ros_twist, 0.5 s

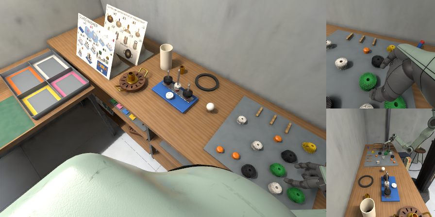R 554 -270 80, 7 42 -91, 99 -16 0, 46, tips 20 11 149, 20 101 150, 8 53 89, -13 49 79. Base. Camera 83 47 767, 42 38 -82, 67 -74 0

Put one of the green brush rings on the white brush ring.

twist: {linear: {x: 0.014, y: 0.058, z: -0.083}, angular: {x: 0.00, y: 0.00, z: 0.00}}
gripper: {position: 0.039}
thumb: {thumb_x: 0.000, thumb_y: 0.011, thumb_z: 0.000}
index: {index_x: 0.000, index_y: -0.009, index_z: 0.000}
middle: {middle_x: 0.000, middle_y: 0.000, middle_z: 0.003}
ring: {ring_x: 0.000, ring_y: -0.002, ring_z: 0.000}
cmd_vel: {linear: {x: 0.000, y: 0.000}, angular: {z: 0.000}}
